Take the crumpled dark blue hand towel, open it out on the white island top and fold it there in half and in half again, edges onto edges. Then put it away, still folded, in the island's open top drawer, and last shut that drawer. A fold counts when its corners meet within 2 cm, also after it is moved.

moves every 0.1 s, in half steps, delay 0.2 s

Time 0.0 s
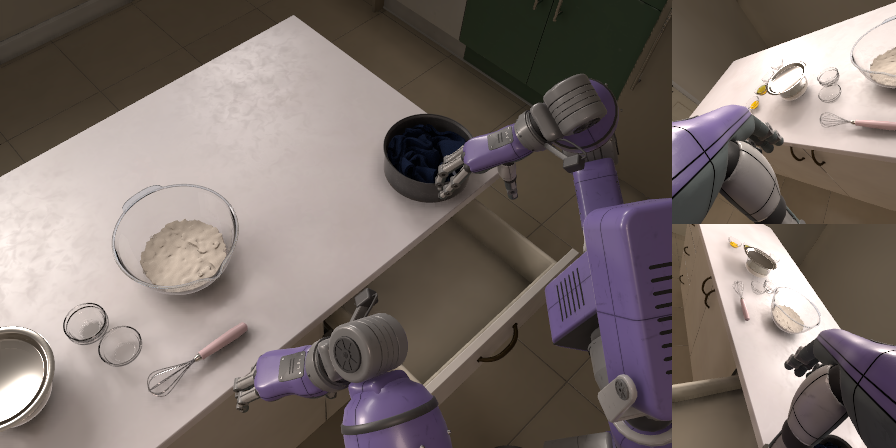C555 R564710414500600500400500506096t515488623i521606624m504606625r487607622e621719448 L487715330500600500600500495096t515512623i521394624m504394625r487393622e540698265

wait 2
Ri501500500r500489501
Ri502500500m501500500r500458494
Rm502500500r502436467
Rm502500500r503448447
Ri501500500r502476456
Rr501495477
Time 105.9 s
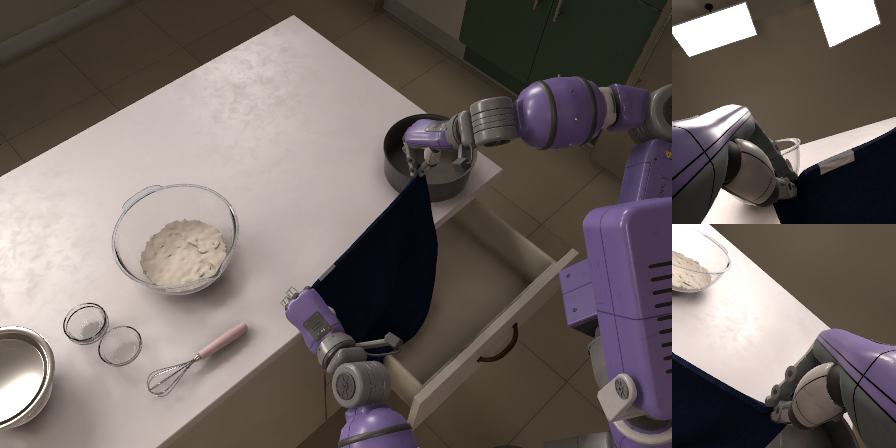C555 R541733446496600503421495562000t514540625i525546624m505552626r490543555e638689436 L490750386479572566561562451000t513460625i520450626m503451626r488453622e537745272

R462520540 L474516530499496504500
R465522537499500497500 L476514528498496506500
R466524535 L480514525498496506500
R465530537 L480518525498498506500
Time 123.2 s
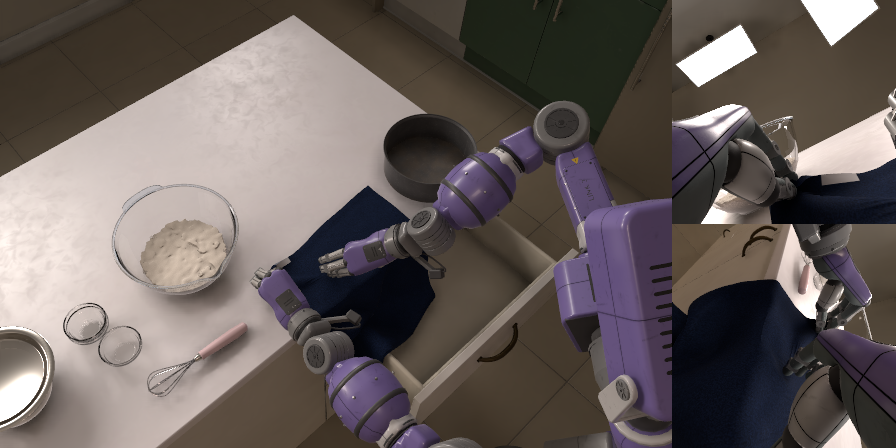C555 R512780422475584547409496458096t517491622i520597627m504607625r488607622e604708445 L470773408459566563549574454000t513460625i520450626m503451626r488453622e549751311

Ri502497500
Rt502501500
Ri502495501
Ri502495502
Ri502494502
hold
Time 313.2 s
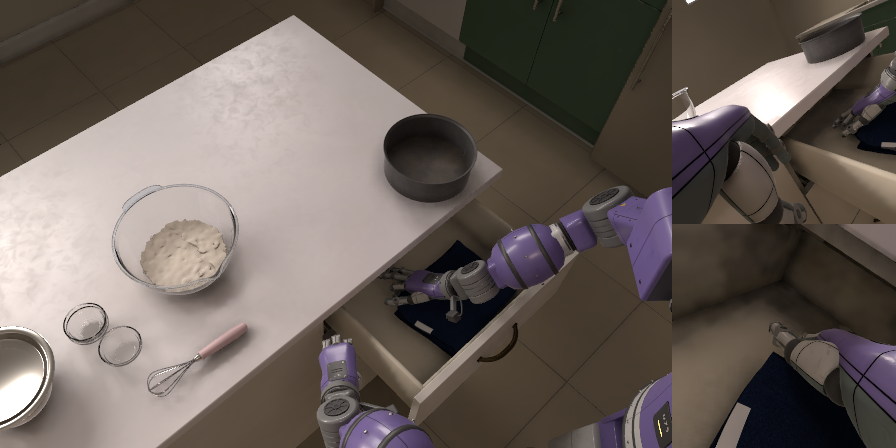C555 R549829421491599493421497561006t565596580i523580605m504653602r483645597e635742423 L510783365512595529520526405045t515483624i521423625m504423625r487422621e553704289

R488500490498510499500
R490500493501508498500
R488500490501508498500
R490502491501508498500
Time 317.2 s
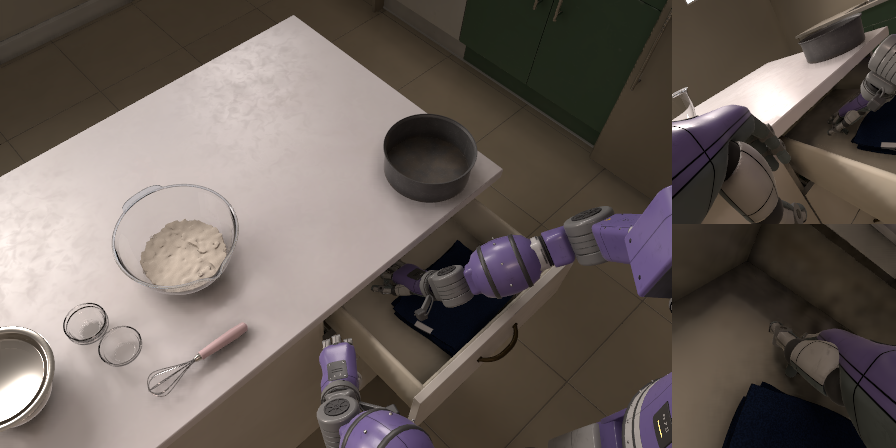C555 R543831427496600500436498577006t565596580i523580605m504653602r483645597e626747416 L510783365512595529519526405045t515483624i521423625m504423625r487422621e553704289

R502504488
R504504489
R503504490
R505504491
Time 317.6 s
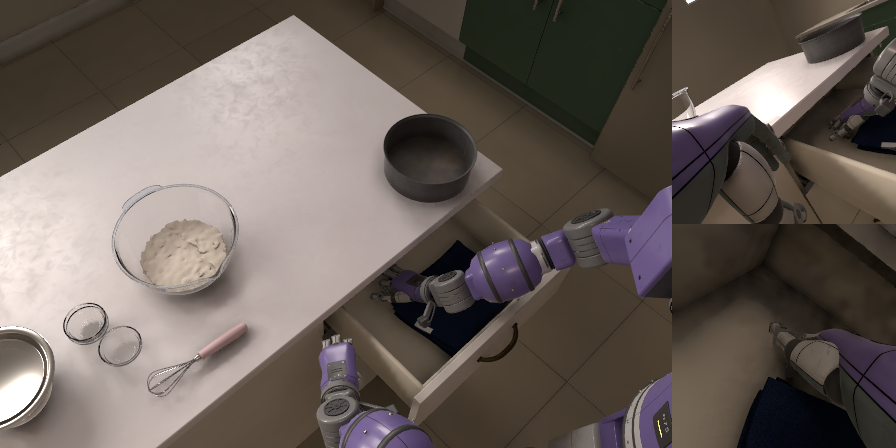C555 R543832423496600499434498575006t565596580i523580605m504653602r483645597e626748415 L510783365512595529520526405045t515483624i521423625m504423625r487422621e553704289

R507502492
R505500491
R504500493
R504502493
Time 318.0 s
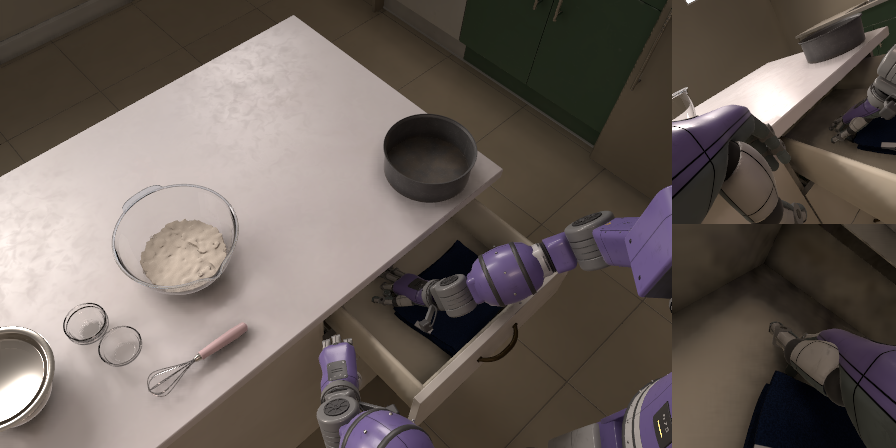C555 R544833422496600500434498575006t565596580i523580605m504653602r483645597e627749414 L510783365512595529520526405045t515483624i521423625m504423625r487422621e553704289

R506502494
R506500494
hold
R501500498
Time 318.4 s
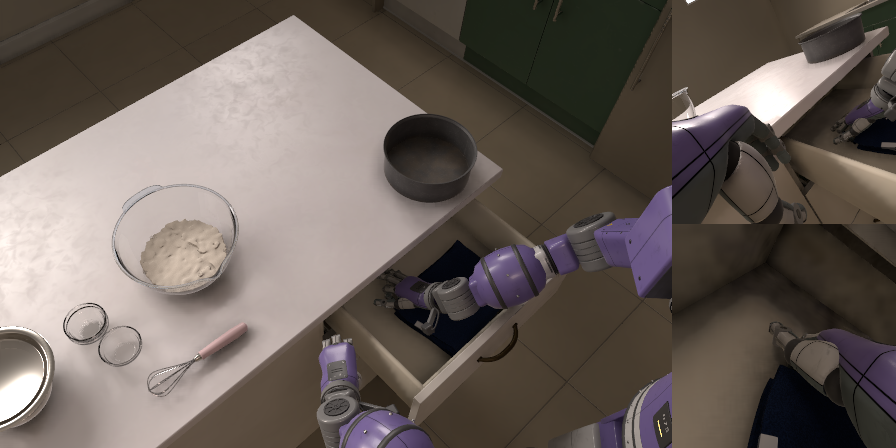C555 R545833420496600499434498575006t565596580i523580605m504653602r483645597e628749414 L510783365512595529520526405045t515483624i521423625m504423625r487422621e553704289

hold
hold
R501498496
R504496495
R504496493
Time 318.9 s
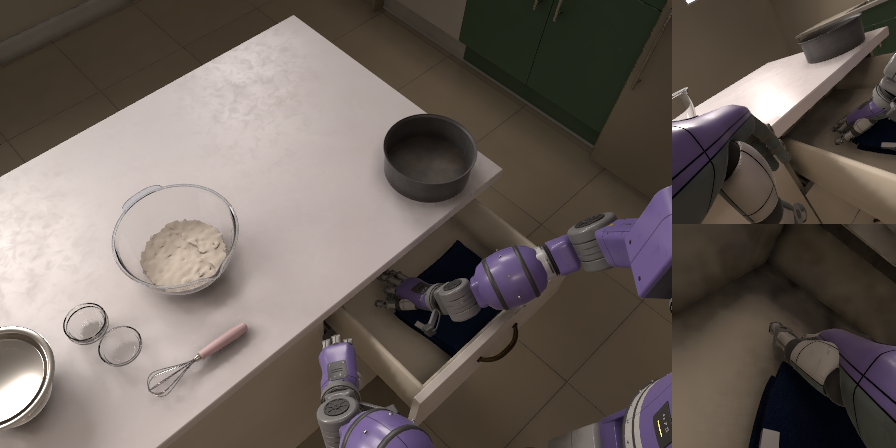C555 R545833419496600499434498575006t565596580i523580605m504653602r483645597e628749414 L510783365512595529520526405045t515483624i521423625m504423625r487422621e553704289

R504496495
R502494492
R502494492
R502496492
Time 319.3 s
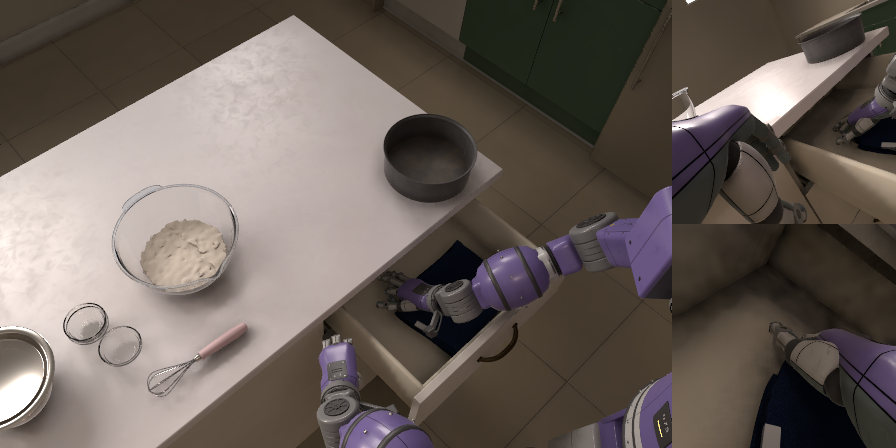C555 R546832418496600499434498575006t565596580i523580605m504653602r483645597e629749414 L510783365512595529520526405045t515483624i521423625m504423625r487422621e553704289

R502496492
R502498492
R504498493
hold
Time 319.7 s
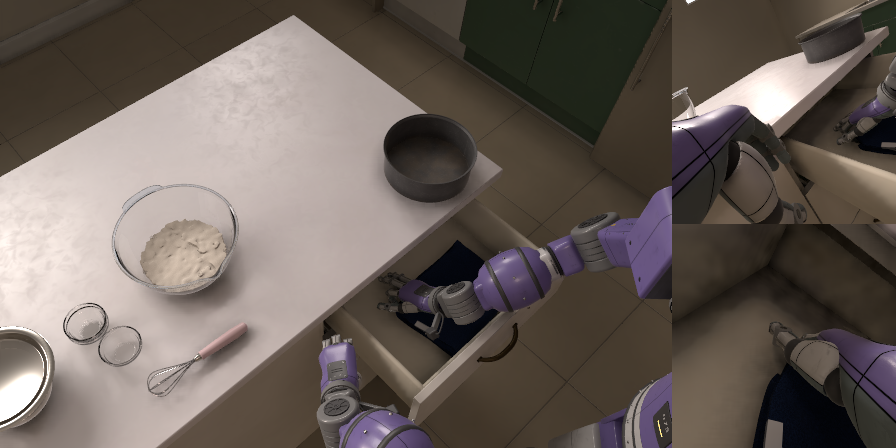C555 R546831417496600499434498575006t565596580i523580605m504653602r483645597e630749414 L510783365512595529520526405045t515483624i521423625m504423625r487422621e553704289

hold
hold
hold
R497500503
R493500508
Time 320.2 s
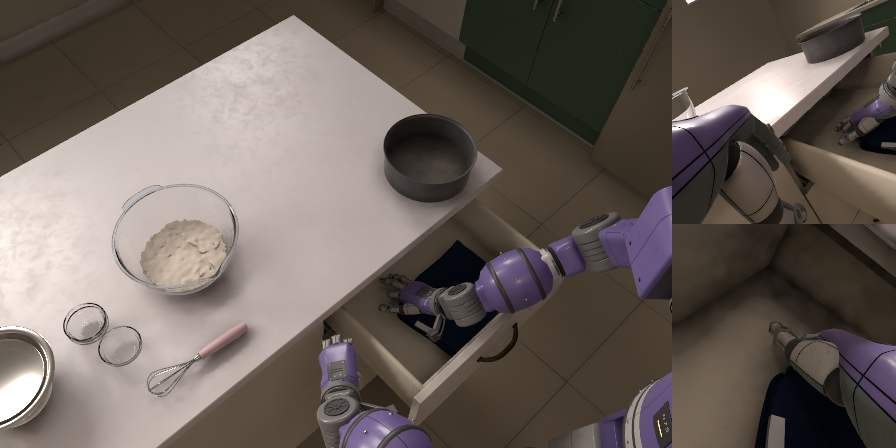C555 R547831416496600499434498575006t565596580i523580605m504653602r483645597e631749414 L510783365512595529520526405045t515483624i521423625m504423625r487422621e553704289

R492502512
R491502514
R491500514
R489498515
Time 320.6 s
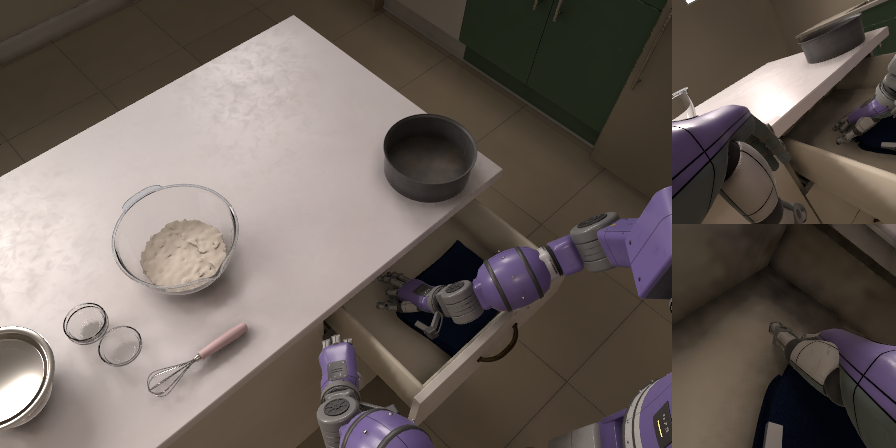C555 R546831417497600499434498575006t565596580i523580605m504653602r483645597e630749414 L510783365512595529520526405045t515483624i521423625m504423625r487422621e553704289

R488498519500502500500
R486498523500504500500
R490498524500506500500
R495496523500510500500
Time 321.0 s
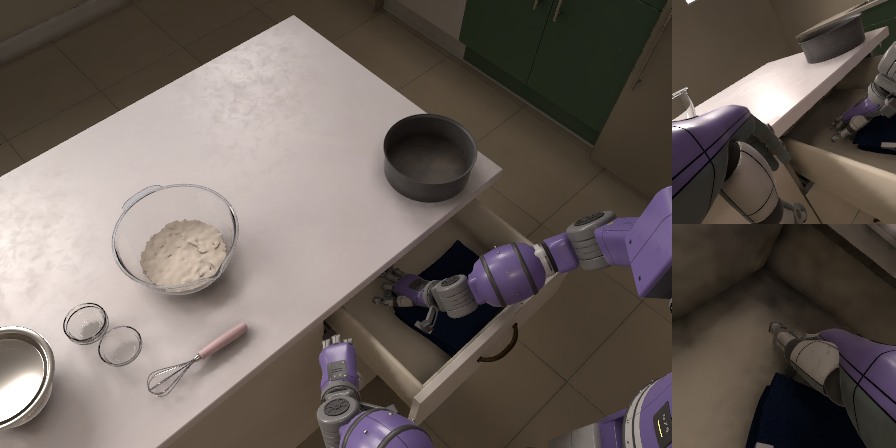C555 R543831421497600499434498576006t565596580i523580605m504653602r483645597e628748415 L510783365512595529520526405045t515483624i521423625m504423625r487422621e553704289

R503494524498520499500
R511494526498532499500e495502496
R518494529498538499500
R523494528499538497500
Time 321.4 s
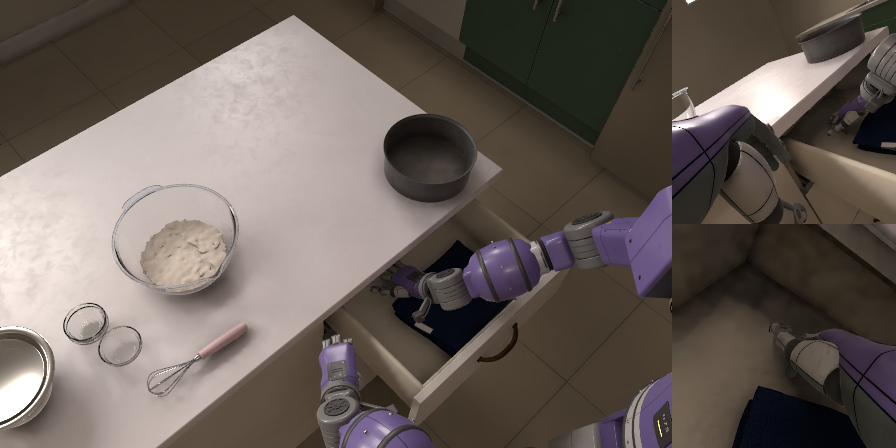C555 R543830426497600499443499582006t565596580i523580605m504653602r483645597e626748415 L510783365512595529520526405045t515483624i521423625m504423625r487422621e553704289

R531494529501538496500
R535496528501538496500
R540498527501540496500
R538498527501536496500
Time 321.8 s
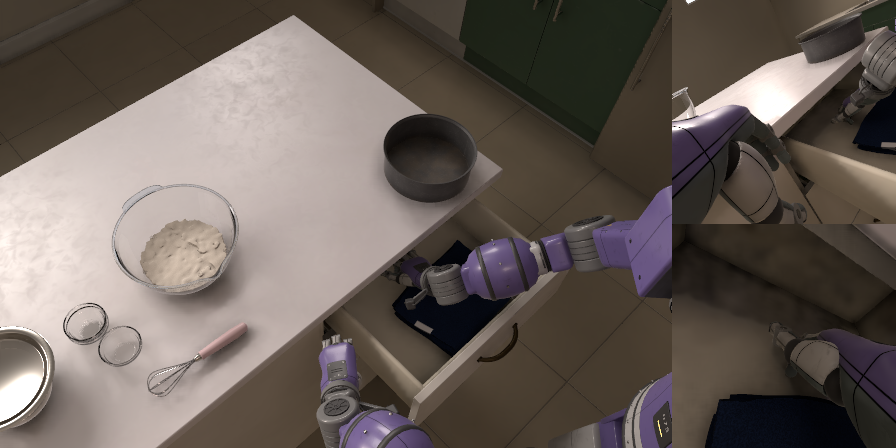C555 R548829432498600499468500595006t565596580i523580605m504653602r483645597e626749413 L510783365512595529520526405045t515483624i521423625m504423625r487422621e553704289

R524498518501522496500
hold
hold
hold
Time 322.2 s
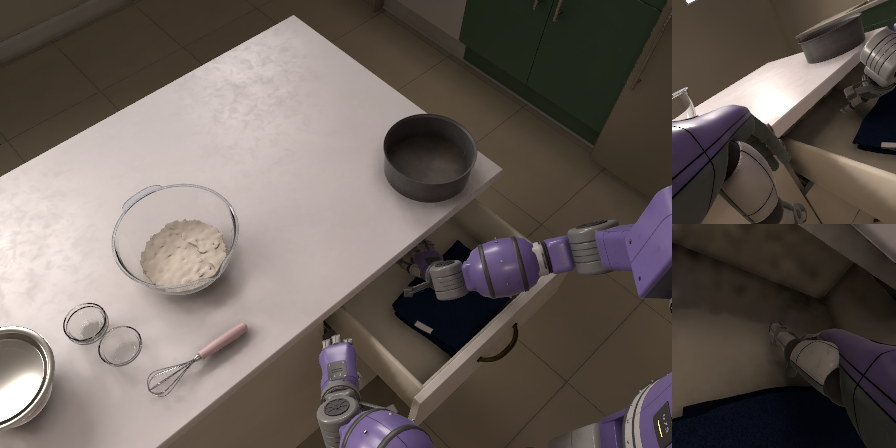C555 R554828437500600500488500599006t565596580i523580605m504653602r483645597e627750412 L510783365512595529520526405045t515483624i521423625m504423625r487422621e553704289

R503490484500486500500
R506480468500472500500
R506474456500464500500e535482528
R503474451498462499500
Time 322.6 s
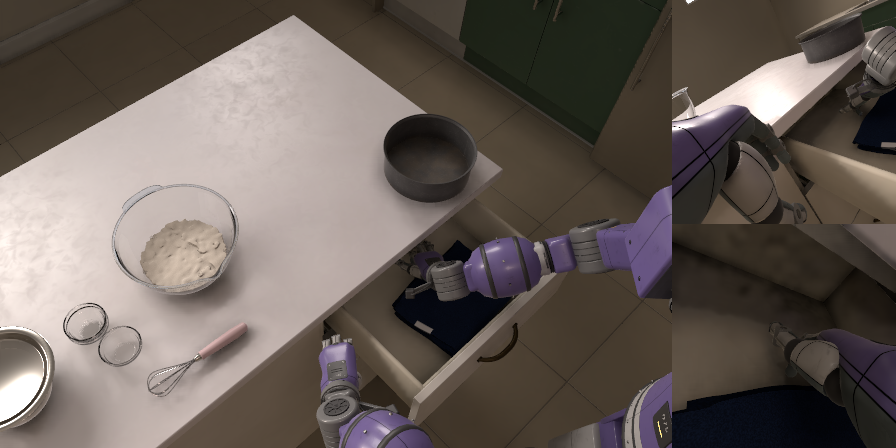C555 R555827434500600500482500598006t565596580i523580605m504653602r483645597e628750412 L510783365512595529520526405045t515483624i521423625m504423625r487422621e553704289

R499476451495464496500
R495476455489466494500
R494476454486468491500
R491474449484468491500
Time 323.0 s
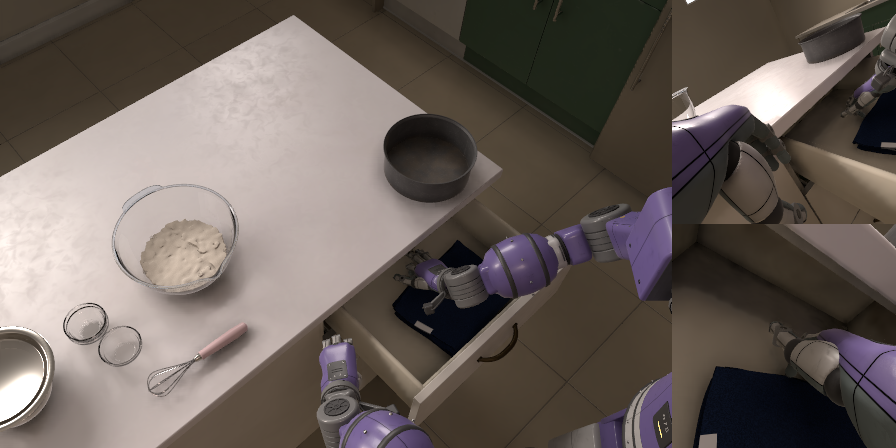C555 R555822425502600498457502590006t565596580i523580605m504653602r483645597e634747418 L510783365512595529519526405045t515483624i521423625m504423625r487422621e552704288

R489472448486470491500
R488474450486470491500
R493484468491482495500
hold
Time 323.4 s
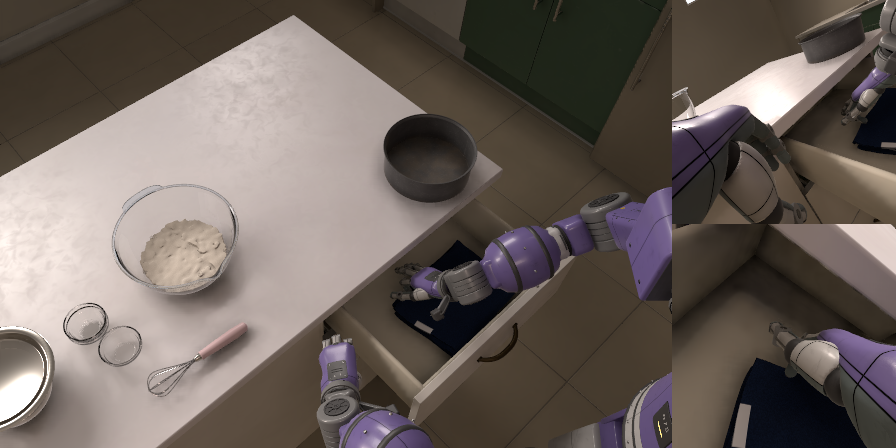C555 R553816414509599489439514578006t565596580i523580605m504653602r483645597e634743422 L510783365512595529520526405045t515483624i521423625m504423625r487422621e552704288

hold
R500500500500500500500
R500500500500498500500
R505500497499486504500
R508500496497472510500
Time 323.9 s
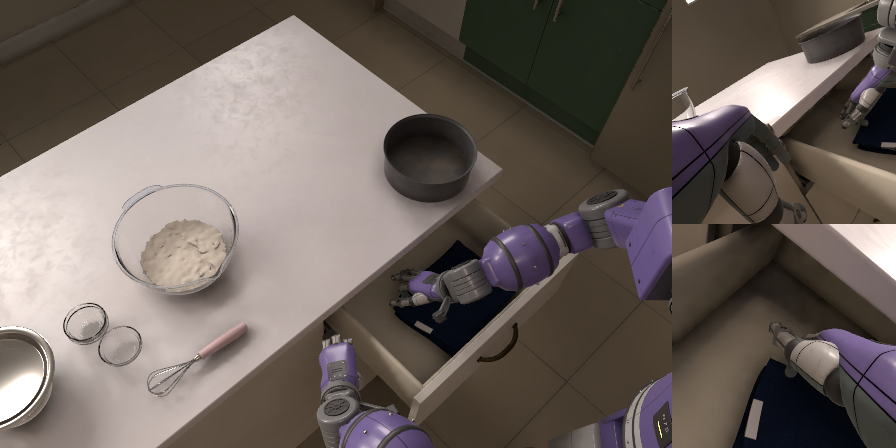C555 R553815411511599487434517573006t565596580i523580605m504653602r483645597e633742423 L510783365512595529520526405045t515483624i521423625m504423625r487422621e552704288

R513500493496464513500e523464533
R511498493496464513500
R511498491494464513500
R511500491494464511500
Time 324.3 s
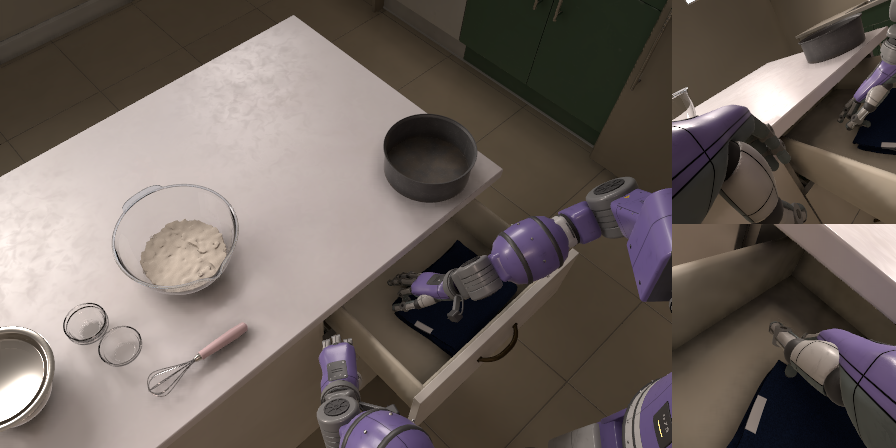C555 R554815410507599487420513559006t565596580i523580605m504653602r483645597e636738426 L510783365512595529520526405045t515483624i521423625m504423625r487422621e553704288

R511502491496464511500
R509504490496464513500
R510508488494464513500
R510508488491466510500
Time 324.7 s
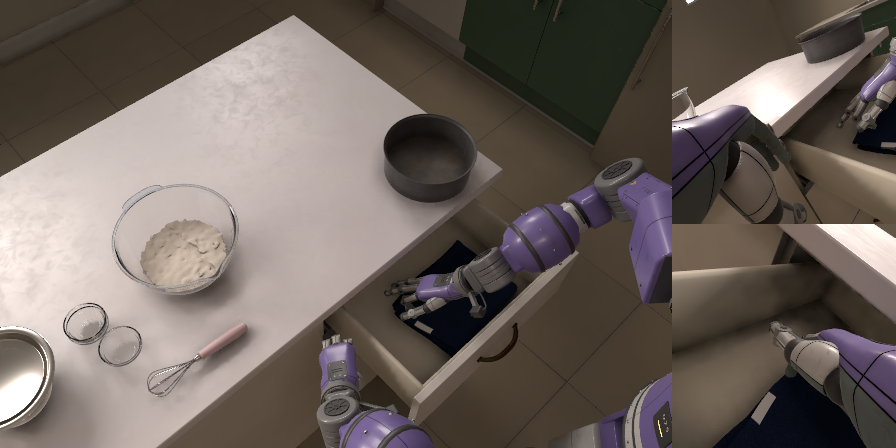C555 R556815408502599486407507536006t565596580i523580605m504653602r483645597e640731432 L510783365512595529520526405045t515483624i521423625m504423625r487422621e553704289

R510510488489466509500
R507510490487466508500
R506510487485464508500
R506512487485466508500
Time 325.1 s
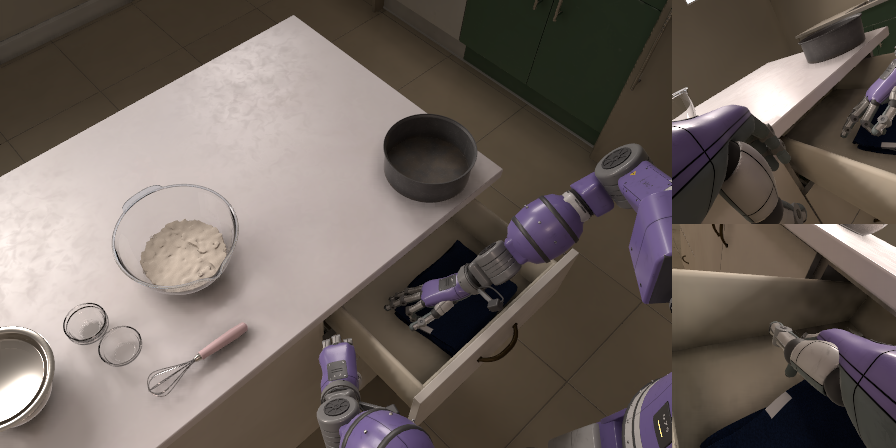C555 R558817405499598480401501511006t565596580i523580605m504653602r483645597e639726435 L510783365512595529520526405045t515483624i521423625m504423625r487422621e553704289

R506512489485468508500
R507512492487470507500
R507512492487470507500
R510514488486466506500
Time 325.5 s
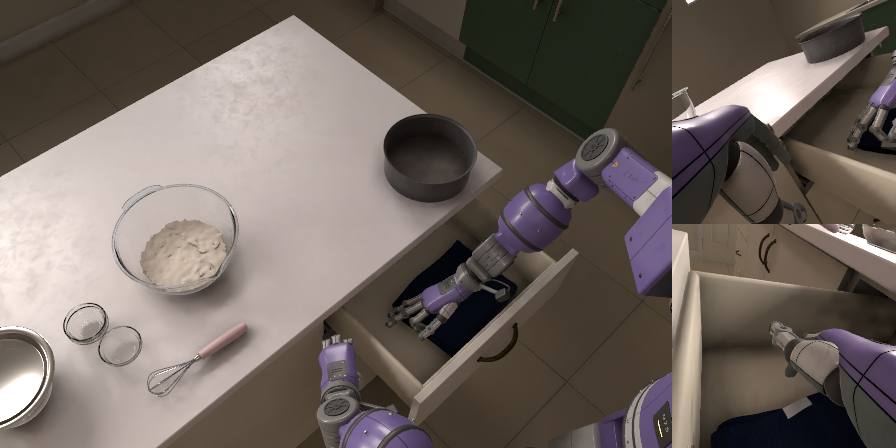C555 R559819402500595470401495486006t565596580i523580605m504653602r483645597e629720439 L510783365512595529520526405045t515483624i521423625m504423625r487422621e553704289

R511516487486464506500
R508516488486464506500
R509518486486466504500
R509520486486468504500
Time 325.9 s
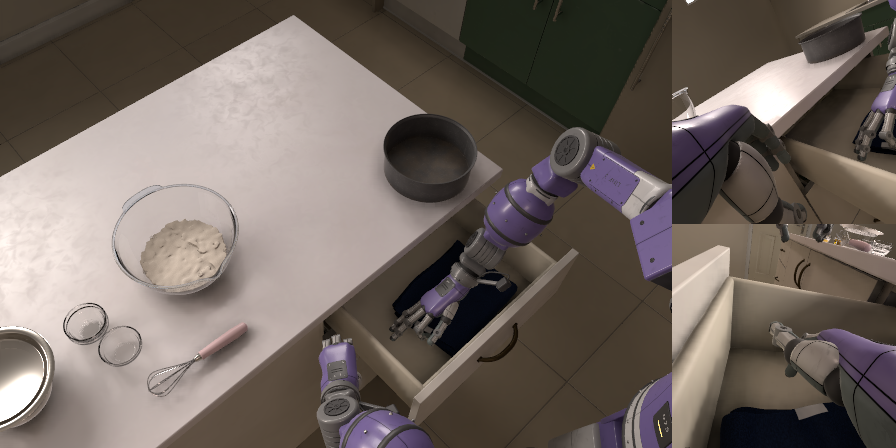C555 R561822400503592461407488464006t565596580i523580605m504653602r483645597e617717439 L510783365512595529520526405045t515483624i521423625m504423625r487422621e553704289

R511528485485474502500
R515536486484478497500
R516536490485482495500
R512532495489486496500
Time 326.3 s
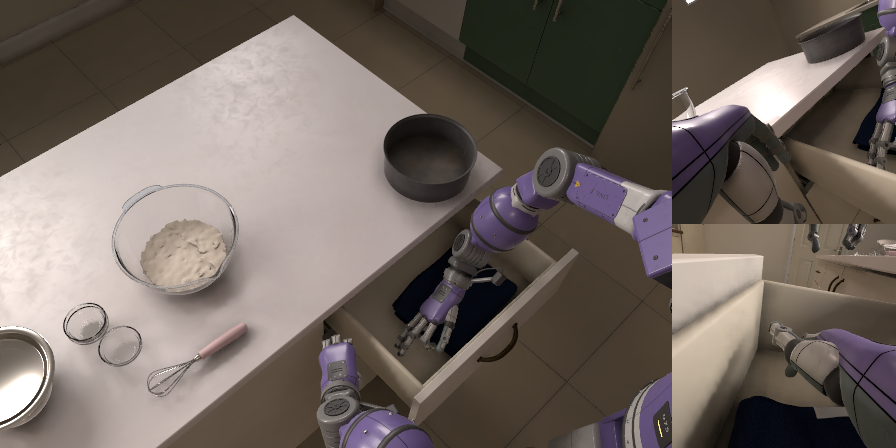C555 R563827397510588453417481447006t565596580i523580605m504653602r483645597e609724433 L510783365512595529520526405045t515483624i521423625m504423625r487422621e553704289

R511526499
R510520501
R507512504500500500500
hold
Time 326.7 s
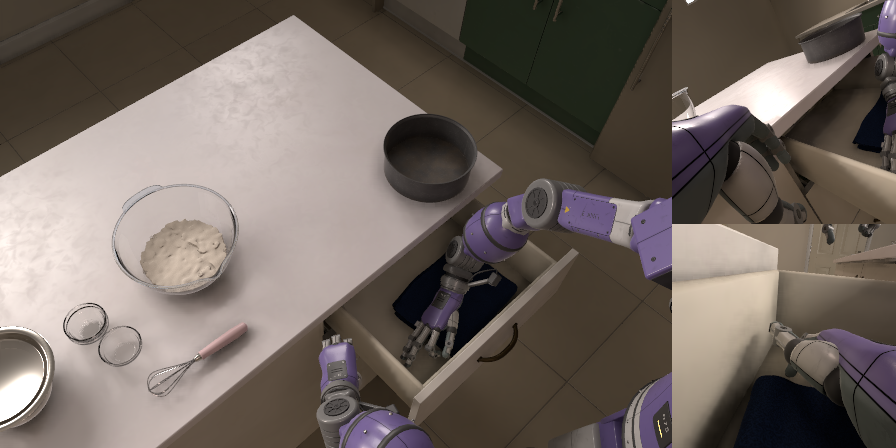C555 R566833396516584448422479442006t565596580i523580605m504653602r483645597e605734424 L510783365512595529520526405045t515483624i521423625m504423625r487422621e553704289

hold
hold
R503500503501500498500
R507500504499500496500
R509500505497500495500
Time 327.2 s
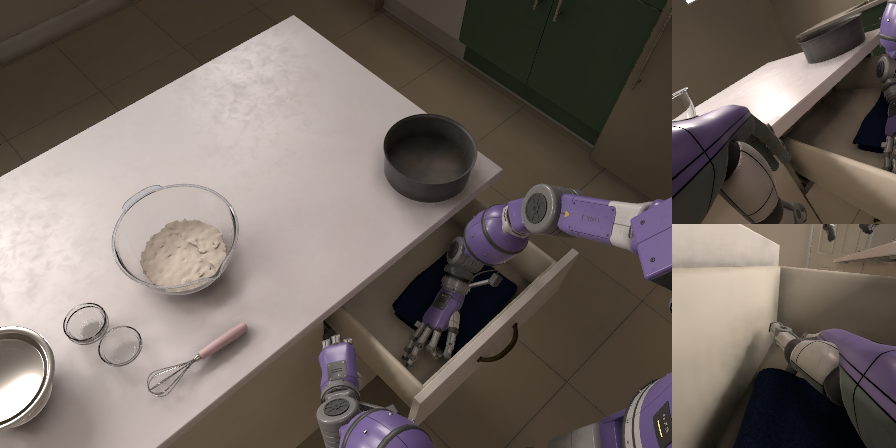C555 R567834396516584448422479442006t565596580i523580605m504653602r483645597e605736422 L510783365512595529520526405045t515483624i521423625m504423625r487422621e553704289

R509500505
R507500504499498497500
R505498504501498496500
R505494504502500494500
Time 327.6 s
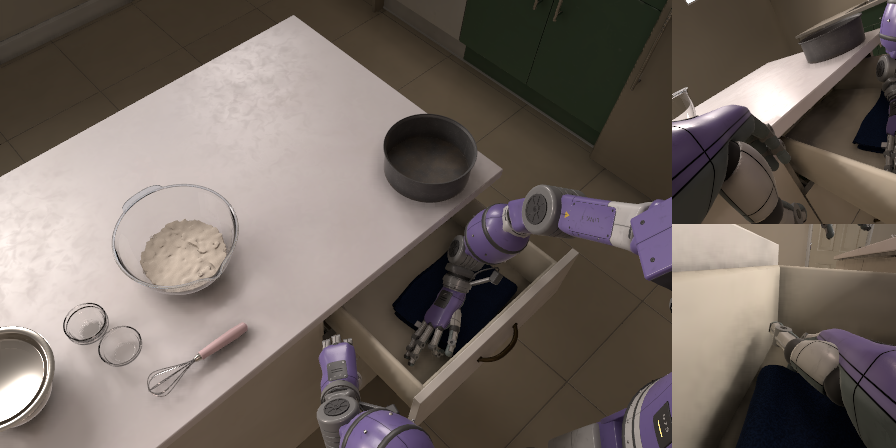C555 R569834397519583447421480442006t565596580i523580605m504653602r483645597e605736422 L510783365512595529520526405045t515483624i521423625m504423625r487422621e553704289

R505492504
R505494504503500497500
R505494504503500497500
R505492504503502497500
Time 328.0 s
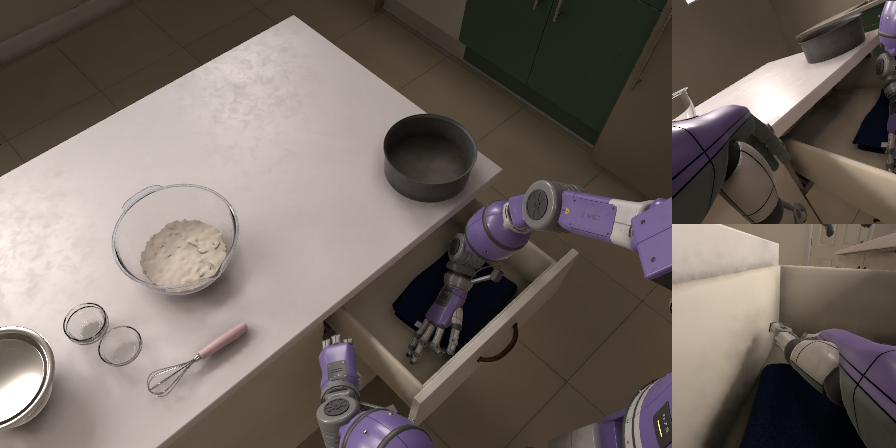C555 R570833398521583448421483441006t565596580i523580605m504653602r483645597e606734424 L510783365512595529520526405045t515483624i521423625m504423625r487422621e553704289

R506494506501502496500
R508494507501502496500
R508494507503502497500
R508494507503502497500
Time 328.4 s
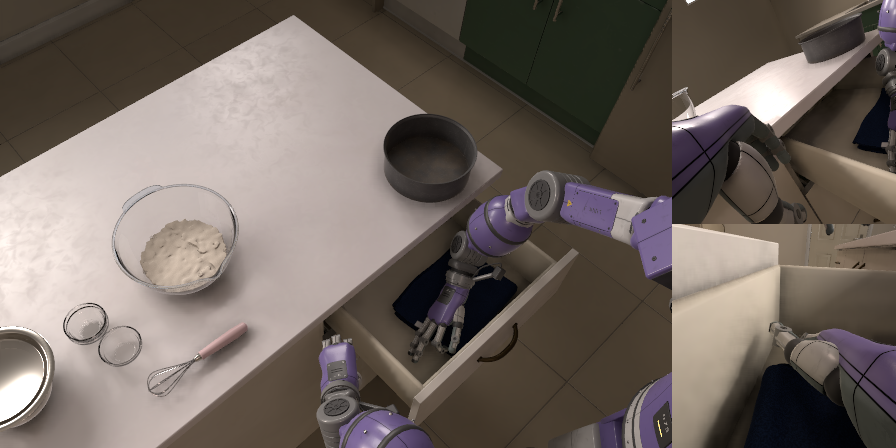C555 R571831399523583449420486442006t565596580i523580605m504653602r483645597e606731427 L510783365512595529520526405045t515483624i521423625m504423625r487422621e553704289

R506494506501502496500
R508496507501502496500
R508496507503502497500
hold
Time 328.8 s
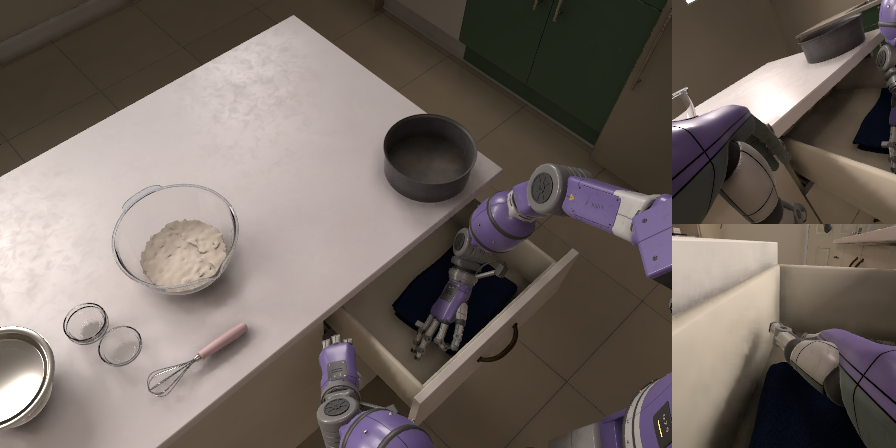C555 R573830400524583450419489443006t565596580i523580605m504653602r483645597e607729429 L510783365512595529520526405045t515483624i521423625m504423625r487422621e553704289

R501498503
hold
hold
R500492500502500501500
R501486503504498499500
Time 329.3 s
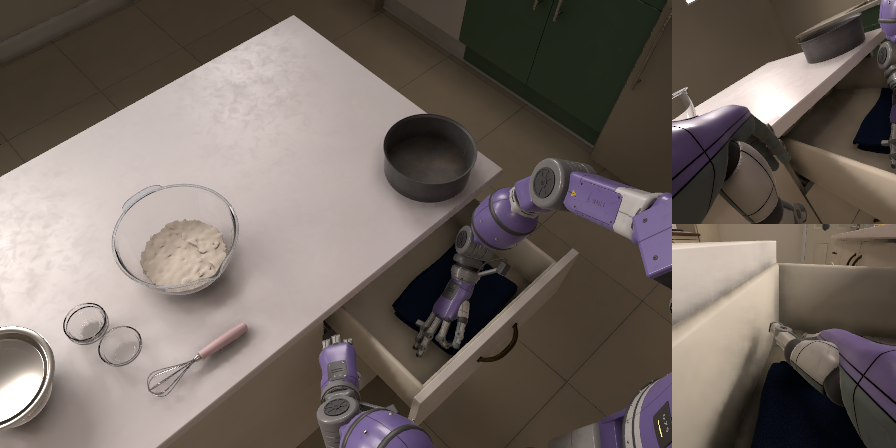C555 R574830401525584451418491443006t565596580i523580605m504653602r483645597e608727431 L510783365512595529520526405045t515483624i521423625m504423625r487422621e553704289

R501482504507498498500
R499482504507498498500
R499482504506498500500
R501482504506498500500
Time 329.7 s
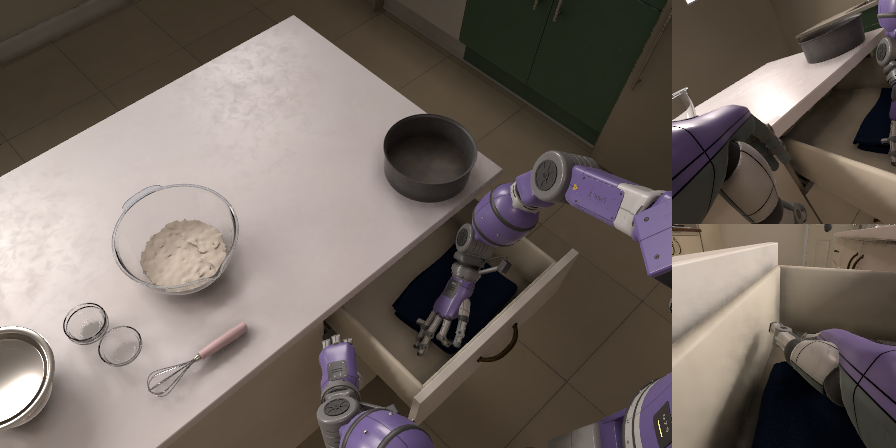C555 R574827402526585454419493442006t565596580i523580605m504653602r483645597e609723433 L510783365512595529520526405045t515483624i521423625m504423625r487422621e553704289

R501482504506498500500
R499482504508498501500
R499484504508500501500
R499484504508500501500
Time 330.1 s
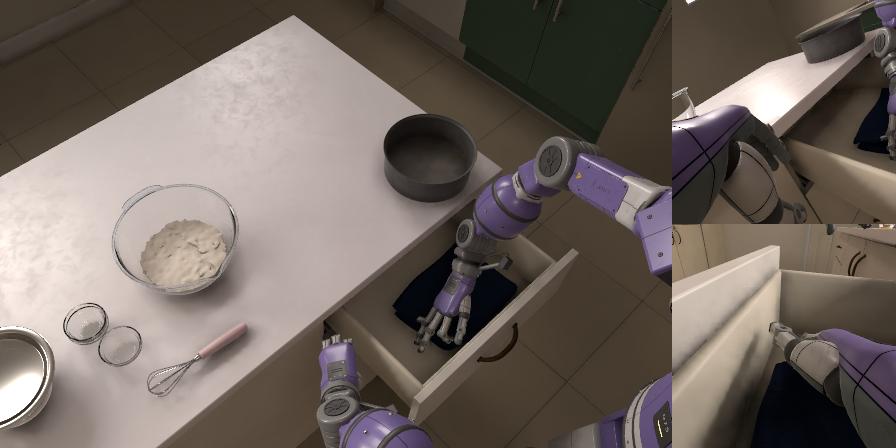C555 R574824403526587458419496441006t565596580i523580605m504653602r483645597e610718436 L510783365512595529520526405045t515483624i521423625m504423625r487422621e553704289

hold
R499496502
hold
hold
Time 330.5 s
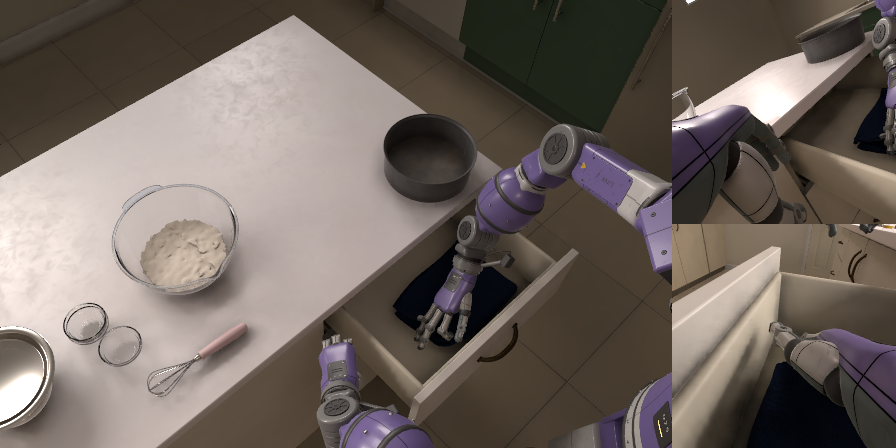C555 R574821403526589463420499441006t565596580i523580605m504653602r483645597e611714439 L510783365512595529520526405045t515483624i521423625m504423625r487422621e553704289

R503496499499500497500
R503494497
R503492499499500497500
R503490499
R503490497496498499500
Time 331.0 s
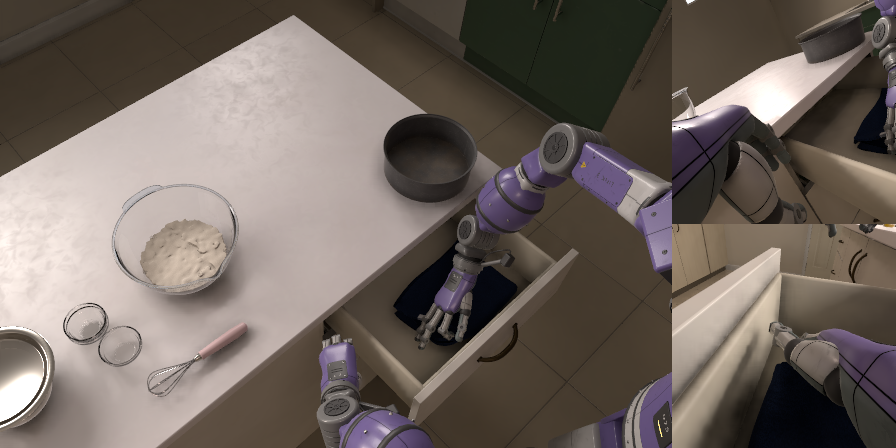C555 R574820403527589463420500441006t565596580i523580605m504653602r483645597e611713439 L510783365512595529519526405045t515483624i521423625m504423625r487422621e553704289

R503492497
R503496499499500497500
hold
hold
